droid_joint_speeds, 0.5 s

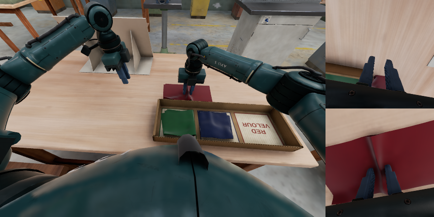R joints 79 8 -85 60 -101 87 45, 556 -32 14, 0 0 -100, 11 -99 0, 22. L joints 71 48 -58 100 85 -103 -38, 474 230 123, 2 -13 -99, 100 8 1, 21. Torso joints 360. Base. Head 10 52. Camera 103 13 441, 61 11 -79, 17 -98 0

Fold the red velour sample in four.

[0.00, -0.01, 0.00, -0.01, 0.00, 0.00, 0.00, 0.77, 0.00, 0.00, 0.00, 0.00, 0.00, 0.00, 0.00, 0.81, 0.000, 0.000, 0.000, 0.000, 0.00, 0.00]
